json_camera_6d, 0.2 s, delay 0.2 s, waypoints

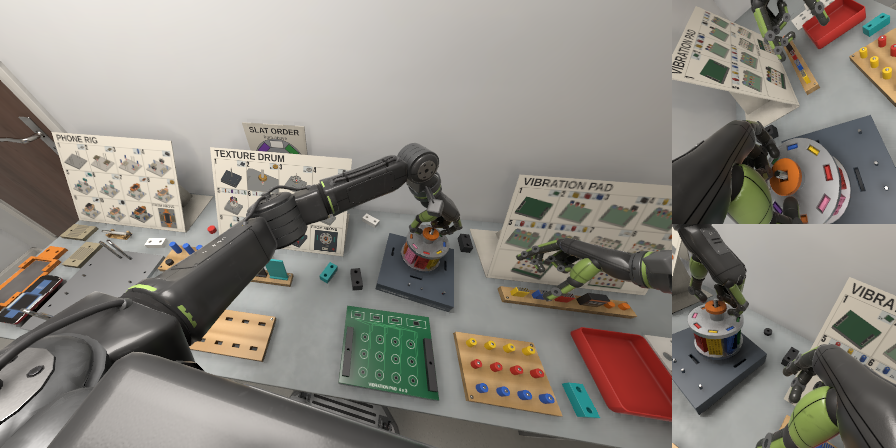R 434 109 484, -37 62 69, -3 -75 66, 60, tips 15 0 126, 18 94 127, 5 57 110, -10 40 66, -21 39 59. L 246 28 588, -10 67 73, -100 -6 -8, 30, tips 16 -16 108, 16 -78 108, 6 -43 74, -10 -40 66, -21 -39 60. Base. Camera 610, 0 -66 -75
{"right": {"position": [0.434, 0.109, 0.484], "rotation": [-0.927, -0.224, -0.300, -0.033, -0.750, 0.661], "gripper": 0.060, "thumb": [0.015, 0.000, 0.126], "index": [0.018, 0.094, 0.127], "middle": [0.005, 0.057, 0.110], "ring": [-0.010, 0.040, 0.066], "little": [-0.021, 0.039, 0.059]}, "left": {"position": [0.246, 0.028, 0.588], "rotation": [0.007, 0.735, -0.678, -0.995, -0.061, -0.077], "gripper": 0.030, "thumb": [0.016, -0.016, 0.108], "index": [0.016, -0.078, 0.108], "middle": [0.006, -0.043, 0.074], "ring": [-0.010, -0.040, 0.066], "little": [-0.021, -0.039, 0.060]}, "base": [0.000, 0.000, 0.000]}

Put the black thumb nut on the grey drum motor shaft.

{"right": {"position": [0.433, 0.109, 0.483], "rotation": [-0.932, -0.213, -0.293, -0.034, -0.754, 0.656], "gripper": 0.096, "thumb": [0.015, -0.012, 0.123], "index": [0.023, 0.105, 0.124], "middle": [0.007, 0.106, 0.125], "ring": [-0.010, 0.040, 0.066], "little": [-0.021, 0.039, 0.059]}, "left": {"position": [0.246, 0.028, 0.588], "rotation": [0.007, 0.735, -0.678, -0.995, -0.061, -0.077], "gripper": 0.030, "thumb": [0.016, -0.016, 0.107], "index": [0.016, -0.078, 0.108], "middle": [0.006, -0.043, 0.074], "ring": [-0.010, -0.040, 0.065], "little": [-0.021, -0.039, 0.060]}, "base": [0.000, 0.000, 0.000]}
